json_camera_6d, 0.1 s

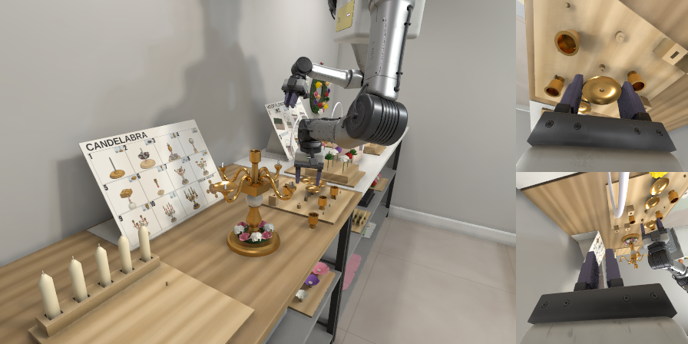R 134 -290 1303, -31 93 -18, 85 19 -48, 15. L 171 26 1054, -2 94 35, -97 -11 22, 57. Base. Camera 473, 2 -94 -34
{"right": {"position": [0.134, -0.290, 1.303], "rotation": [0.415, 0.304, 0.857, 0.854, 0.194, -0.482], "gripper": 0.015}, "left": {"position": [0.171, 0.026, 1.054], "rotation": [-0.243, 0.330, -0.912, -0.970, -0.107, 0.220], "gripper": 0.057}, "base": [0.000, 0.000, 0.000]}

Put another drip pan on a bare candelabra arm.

{"right": {"position": [0.134, -0.290, 1.303], "rotation": [0.415, 0.304, 0.858, 0.854, 0.195, -0.482], "gripper": 0.015}, "left": {"position": [0.162, -0.014, 1.036], "rotation": [-0.243, 0.329, -0.912, -0.970, -0.105, 0.220], "gripper": 0.051}, "base": [0.000, 0.000, 0.000]}
